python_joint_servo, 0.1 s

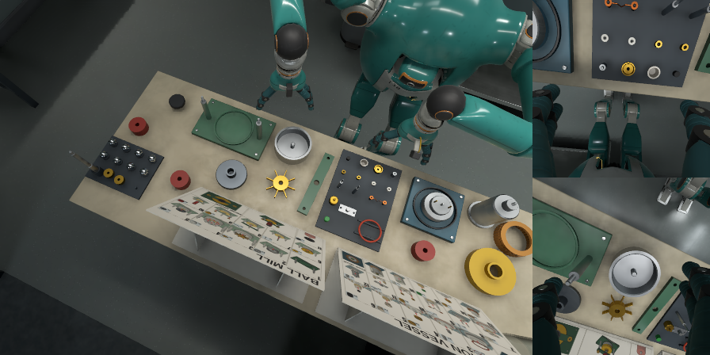R joints 9 134 18 104 -49 78 92, 429 -357 177, 0 0 -100, -40 92 0, 126, tips 0 -75 146, 12 74 147, -12 74 147. L joints 114 37 -59 99 -83 105 -2, 439 -10 140, 0 0 -100, 0 -100 0, 126, tips 0 75 145, 12 -74 147, -12 -74 147. Torso joints 404. Base. Camera 910 -245 917, -32 -11 -94, -34 94 0
right.servo_j([0.154, 2.347, 0.306, 1.823, -0.863, 1.362, 1.609])
right.gripper.move(0.126)
right.move_thumb(0.000, -0.075, 0.146)
right.move_index(0.012, 0.074, 0.147)
right.move_middle(-0.012, 0.074, 0.147)
left.servo_j([1.991, 0.649, -1.030, 1.723, -1.447, 1.833, -0.036])
left.gripper.move(0.126)
left.move_thumb(0.000, 0.075, 0.145)
left.move_index(0.012, -0.074, 0.147)
left.move_middle(-0.012, -0.074, 0.147)
torso.move(0.404)
base.move(0.000, 0.000, 0.000)

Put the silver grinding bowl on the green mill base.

right.servo_j([-0.013, 2.400, 0.453, 1.777, -0.861, 1.325, 1.515])
left.servo_j([1.990, 0.648, -1.030, 1.722, -1.447, 1.833, -0.037])
